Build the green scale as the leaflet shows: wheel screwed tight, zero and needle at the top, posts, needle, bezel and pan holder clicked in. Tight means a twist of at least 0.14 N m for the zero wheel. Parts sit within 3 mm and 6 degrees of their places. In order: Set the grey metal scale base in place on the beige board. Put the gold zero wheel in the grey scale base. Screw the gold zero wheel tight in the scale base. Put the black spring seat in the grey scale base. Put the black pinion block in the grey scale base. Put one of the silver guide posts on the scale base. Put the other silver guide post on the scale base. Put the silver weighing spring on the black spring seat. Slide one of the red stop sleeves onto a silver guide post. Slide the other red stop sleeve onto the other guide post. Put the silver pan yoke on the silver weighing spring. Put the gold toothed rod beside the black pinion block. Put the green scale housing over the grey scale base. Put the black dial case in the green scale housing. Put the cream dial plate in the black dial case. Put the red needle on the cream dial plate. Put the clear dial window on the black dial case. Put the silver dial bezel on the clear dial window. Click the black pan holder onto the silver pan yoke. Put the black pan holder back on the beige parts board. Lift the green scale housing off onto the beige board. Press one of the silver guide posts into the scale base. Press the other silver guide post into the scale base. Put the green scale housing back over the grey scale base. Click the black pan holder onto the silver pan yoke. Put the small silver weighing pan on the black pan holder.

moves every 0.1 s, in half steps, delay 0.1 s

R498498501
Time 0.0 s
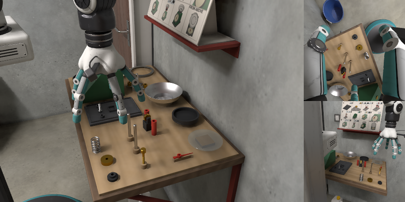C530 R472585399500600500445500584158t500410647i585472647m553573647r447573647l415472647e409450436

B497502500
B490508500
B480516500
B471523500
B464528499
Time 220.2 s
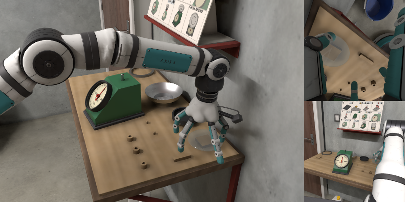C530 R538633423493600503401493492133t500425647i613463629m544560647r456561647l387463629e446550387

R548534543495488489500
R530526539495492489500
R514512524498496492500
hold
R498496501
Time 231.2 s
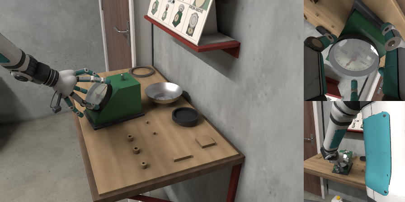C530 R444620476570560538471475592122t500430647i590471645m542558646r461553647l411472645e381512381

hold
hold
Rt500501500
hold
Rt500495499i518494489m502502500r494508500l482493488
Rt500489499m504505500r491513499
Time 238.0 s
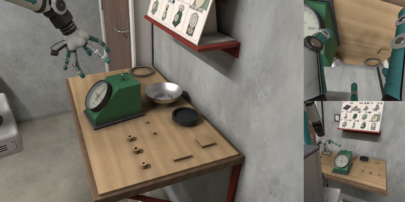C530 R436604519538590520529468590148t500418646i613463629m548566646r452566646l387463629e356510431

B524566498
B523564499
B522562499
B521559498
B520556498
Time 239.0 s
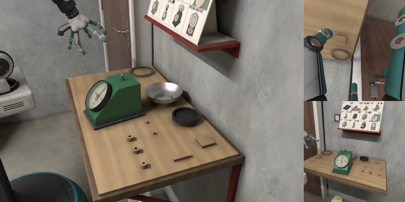C530 R423604584538590519530468590148t500418646i613463629m548566646r452566646l387463629e341510496

B508523500
B506517500
B504510500
hold
hold
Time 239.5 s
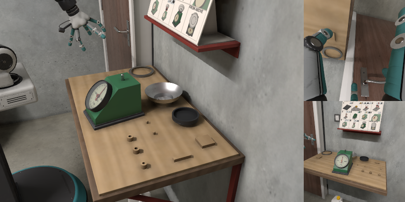C530 R421604596538590519530468590148t500418646i613463629m548566646r452566646l387463629e339510508

R524508490500504504500
R550518489500508509500
R572530482498514514500
R585534474497518517500
R590536465496520520500
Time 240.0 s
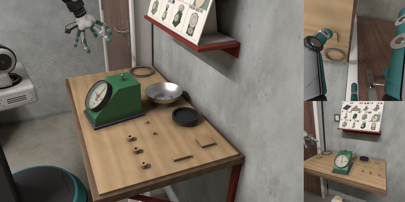C530 R430607593533593517538471588148t500418646i613463629m548566646r452566646l387463629e344510515

R589536458496522520500
R586538458497522517500
R585538460497520517500
R587540468495520518500
R587544477495522518500
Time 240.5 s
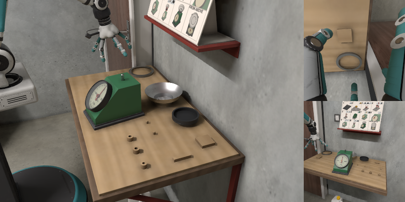C530 R454618583518598509559482579148t500418646i613463629m548566646r452566646l387463629e365514527

R586548493495522516500
R583550510495520513500
R577550525495516512500
R568548533495514509500
R549540532498510505500
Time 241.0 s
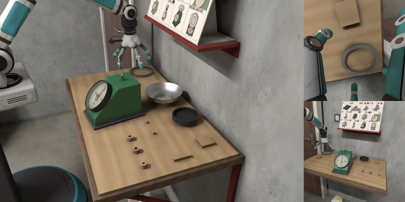C530 R477632583503600502574497567148t500418646i613463629m548566646r452566646l387463629e392529538

R530530521499506503500
R513514509
hold
hold
hold
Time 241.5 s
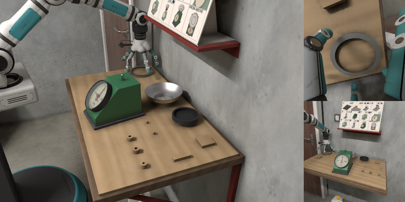C530 R484639588500600500578500563148t500418646i613463629m548566646r452566646l387463629e401539543

hold
hold
hold
R498496501
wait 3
R501510497
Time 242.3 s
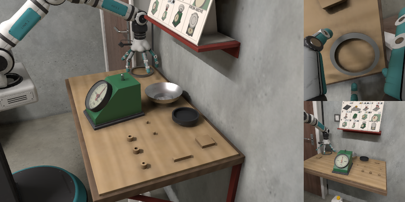C530 R484639588500600500578500563148t500418646i613463629m548566646r452566646l387463629e400539543

R502522499499502498500
R499526498
R497522499500500500500
R499512498
hold
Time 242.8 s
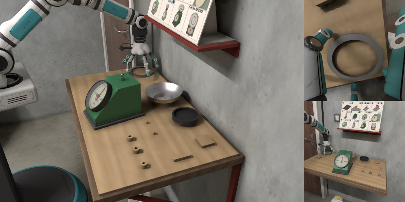C530 R484644588500600500578500563148t500418646i613463629m548566646r452566646l387463629e402540544

R499498498500500500500
hold
Rt500502500m499498500r502498500
Rt500505500m497496500r504496500
R498500496t500505500m497496500r504496500
Rt500504500m497496500r503496500
Rm497496500r503495500
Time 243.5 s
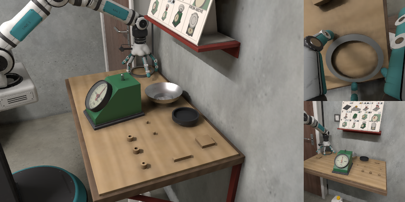C530 R485645588500600500578500563139t500422647i613463629m546563647r455563646l387463629e402541544

Rt500502500m497496500r503495500
Rt500502500m497496500r503495500
Rt500503500m497496500r504495500
Rt500504501i499500501m497496501r503496501
Rt500517501i496501503m491487501r510488501l503501503
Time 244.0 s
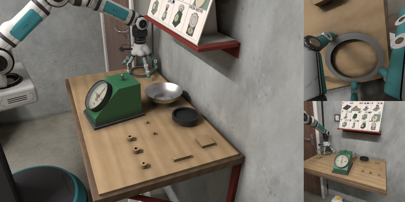C530 R485645588500600500578500563130t500424646i613463629m543558646r458557646l387463629e402541544

Rt500530500i494502505m484479500r516479500l506502505
Rt500533498i494502505m482476499r517476498l507503506
Rt500535497i494502505m481474498r518475497l506502505
R499496498i494502505l506502505
R495484489i494502505l506502505
R488468477504498498500i494502504m481473498l506502504
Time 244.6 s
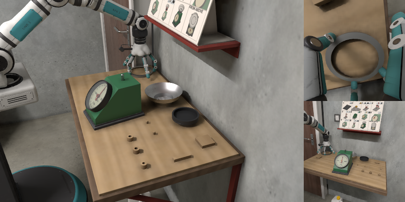C530 R484645588500600500578500563126t500427647i605466635m542558647r459555647l394466635e402541544

R476452452504498496500i494502504l505502503
R467442429505500493500i494502504l503501502
R464438418505500491500i494502503l505502503
R460440415506500490500
R460442415506500490500
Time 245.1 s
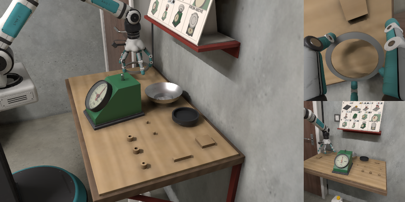C530 R478632575505600504577494563126t500427647i596469642m542558647r459555647l402468641e390527534

R462442414506500490500i496501502r518476498l503501501
R462444414506500490500
R460444410505500488500l503501501
R460446410507500488500i498501501l504501502
R458448411507500488500
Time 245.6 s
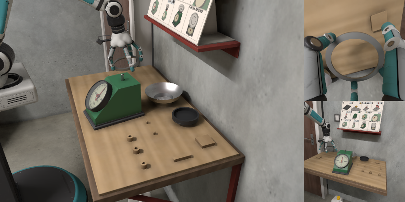C530 R468617551516598510576481563126t500427647i590470645m542558647r459555647l408470644e368514520

R460452410508500485500
R461454408510500484500
R461460403509500482500
R460466401509500482500
R462476401510500479500
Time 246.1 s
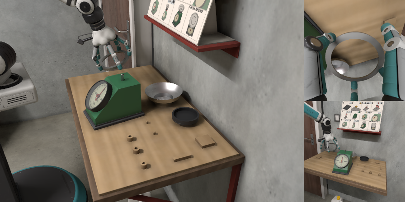C530 R457604527531593519571464560126t500427647i589471645m542558647r459555647l411471645e343510513

R464486400510500479500
R467500396510500479500
R469514397508498480500m482472498r519477498
R473530400508500480500
R477542404508500480500
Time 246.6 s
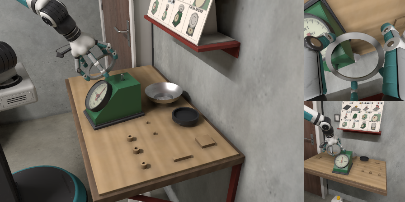C530 R448602500548583528562445556126t500427647i589471645m542558647r460555647l411471645e331510517

R482554409507500483500
R485556416505500484500
R491550437503500487500
R496538460501500493500
R500520482501500497500
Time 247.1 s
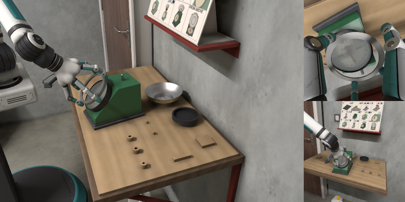C530 R443615477561572534552432552126t500427647i589471645m543557646r460556647l411471645e345510511

R500506496
hold
hold
hold
Rr517476498
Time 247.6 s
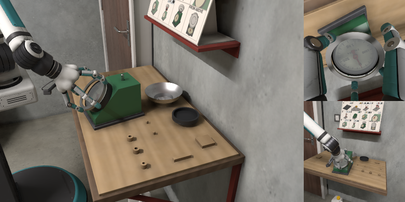C530 R443618475562571534551431551126t500427647i589471645m543557646r460556647l411471645e347510508

R501500502
hold
R501500502
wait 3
R504498503
R508498503499502498500
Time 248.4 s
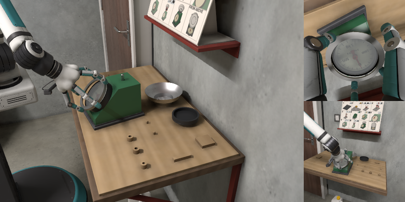C530 R444618475562571534551431551126t500427647i589471645m543557647r460555647l411471645e347510508

R509502505
R506506504
R506506504
R506506504
R507506505
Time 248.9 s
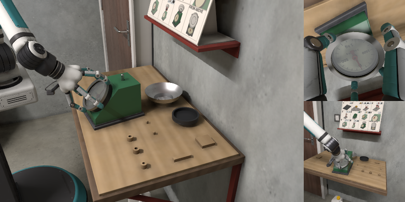C530 R446619476562571533551431551126t500427647i589471645m543557646r460555647l411471645e348510507

R506506504
hold
R503504501
hold
R503502501
Rt501526499m485479499r513482499
Rt500509501m495493501r504494501
R504504503t500499500m500501500r500501500
hold
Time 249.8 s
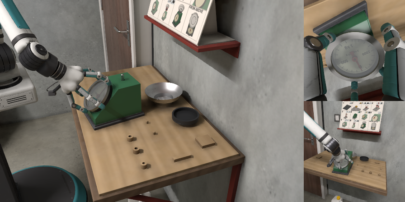C530 R447620476562571533551431551127t500426647i589471645m543558646r460556647l411471645e349510507

Rm500501500r500501500
Rt500500501m501500500r499500500
Rt500498500m502502500r498502500
Rt500493500i508497496m505506500r495507500l492497496
R499496498t500493500i515495491r494508500l487496492
R494486492t500496500i515495491m502504500l487496492
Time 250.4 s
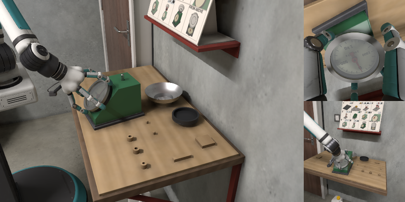C530 R447620477562571533551431551136t500422647i590471645m546562646r457559647l410471645e350510506

R494472483502502504500t500501500i513496491l487496491
R515460468505508511500i510497492l488496491
R545454456508512516500i507498494l491497493
R572456447511516522500i505498496l494498495
R585460442512518523500
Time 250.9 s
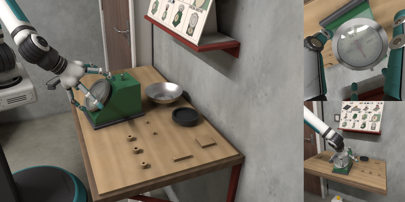C530 R450612470559574533558433546145t500419647i610464632m548565646r453565647l390464632e350510506

R592470441512520523500
R593482445511524522500i501500499
R596496450510526520500
R599510456507526519500
R599524460505526520500
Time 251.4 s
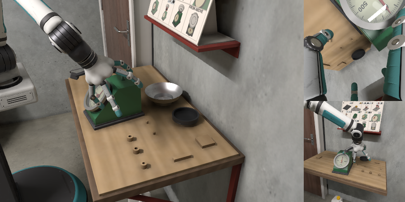C530 R475606455548582530579444525145t500419647i611464631m548565646r452565647l388463630e369516492

R598534463504528518500
R595544467504530518500
R590552469503530519500
R582556475500532518500
R574556479500532518500
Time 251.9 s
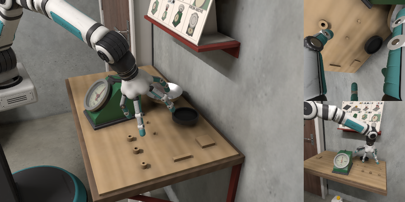C530 R499615445539589524591459503145t500419647i611464631m548565646r452565647l388463630e394533481

R564552482498532519500
R556552486499530521500
R550548498496530520500
R548548512495530518500
R545542540495528518500
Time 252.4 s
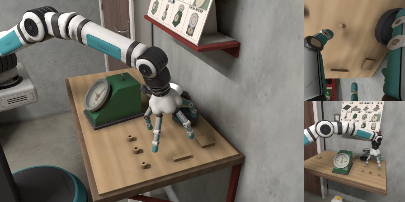C530 R518632439525596513594479474145t500419647i611464631m548565646r452565647l388463630e413557477

R543538568495526518500
R534526588495520512500
R525516597495512507500
R517504583
R509502563
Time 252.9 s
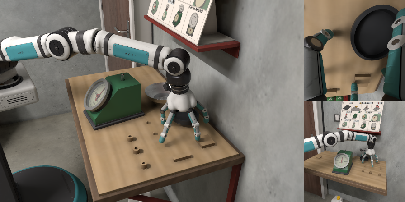C530 R529642457513599505589490455145t500419647i611464631m548565646r452565647l388463630e424574486

R503498532
hold
hold
hold
R496496502500502500500
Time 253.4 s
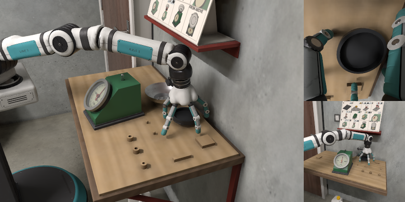C530 R531642466513599505589490455145t500419647i611464631m548565646r452565647l388463630e424573490

hold
R497496508t500503500m498497500r502498500
R497494521t500506500m496494500r504495500
R498492532t500509500m494492500r506492500
R500494531t500509500m497495500r503496500
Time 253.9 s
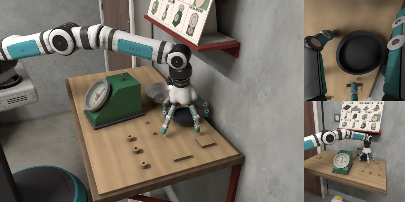C530 R531642468513599505588491454140t500422647i611464631m546563646r454563647l388463630e424571491

R500498522m497496500r503496500
R499498512t500497500i501499499
Rt500506501i499500500m492490501r507490501l502501502
Rt500497500i502499498m499499500r501499500l500500499
Rt500502500r500500499l499500499
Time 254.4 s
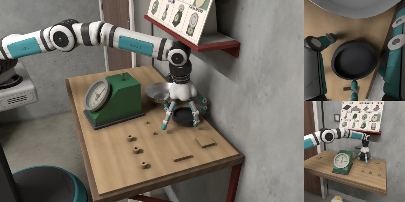C530 R531642473513599505588491454123t500429647i611464631m540555647r460556647l388464630e424569493

Rt500499499r498503499
hold
R494496501
hold
hold
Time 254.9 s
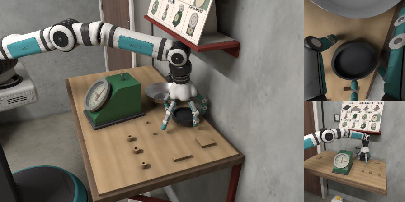C530 R531642473513599505588491454122t500431647i613463629m540556646r460556646l387463629e424569493

hold
R499498503t500504500m499498500r501498500
R501498502503500501500t500507500m497495500r503495500
R501498502
R498498501500500500500t500503500m496495500r504495500
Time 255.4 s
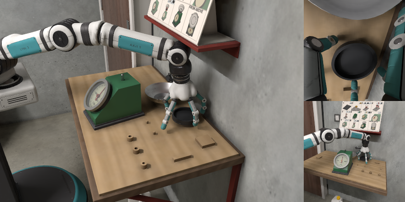C530 R531641473513599505588491454117t500434647i613463629m540554646r461554646l387463629e424570493

Rm496496500r504496500
Rm496496500r504495500
Rt500502500m497496500r503495500
Rt500503500m497496500r503496500
Rt500504500m497496500r503496500
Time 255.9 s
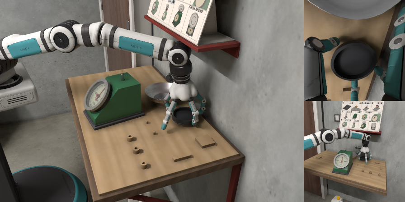C530 R531642473513599505588491454104t500437646i613463629m534548646r466547646l387463629e424570493

Rt500505500m497496500r503496500
Rt500503500m499498500r502498500l501500501
Rt500509499i497501503m495493499r505494499l504501504
R497496499502500499500t500515498i494502505m492489498r508489498l506502505
R496492497506500495500t500517498i493503506m491487498r509487498l506502505
R496486496513500491500t500518498i494502505m490487498r510486498l506502505
